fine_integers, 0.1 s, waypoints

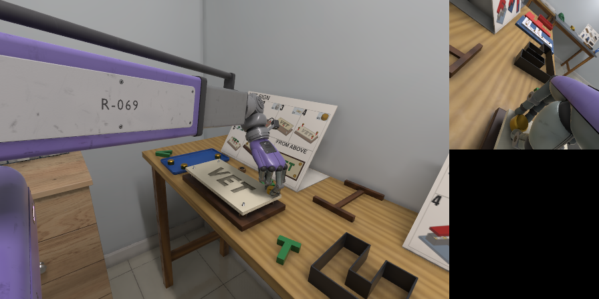R 638 121 68, 1 0 -100, -20 -98 0, 18, tips 14 30 121, 24 63 123, 6 63 122, -8 28 65, -17 31 57. Base. Camera 186 -230 391, 59 73 -36, 78 -62 2
63849,12052,6782,31235,-3222,119,1756,1401,3010,12127,2427,6279,12279,561,6253,12250,-821,2841,6511,-1675,3088,5657,0,0,0

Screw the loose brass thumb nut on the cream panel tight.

63918,11983,6880,31003,-4248,-46,1640,1501,3010,12127,2427,6379,12279,561,6353,12250,-821,2841,6611,-1580,3089,5668,28,-62,0
